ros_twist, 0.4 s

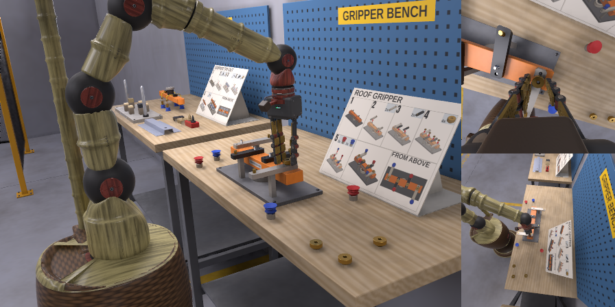R 529 -46 122, 0 0 -100, 37 -93 0, 35. Base. Camera -117 -1114 521, 39 88 -29, 90 -43 -8

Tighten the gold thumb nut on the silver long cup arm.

twist: {linear: {x: 0.005, y: -0.005, z: 0.001}, angular: {x: 0.00, y: 0.01, z: 2.18}}
gripper: {position: 0.035}
cmd_vel: {linear: {x: 0.000, y: 0.000}, angular: {z: 0.000}}
